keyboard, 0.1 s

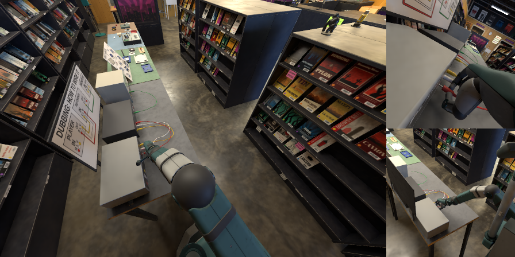R -286 723 382, -32 95 3, -37 -16 92, 1, tips 18 34 106, 19 55 108, 7 45 63. Base. Head 57 51. Camera 750, 0 78 62, 100 0 0

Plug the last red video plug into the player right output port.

> s1 i1 x1
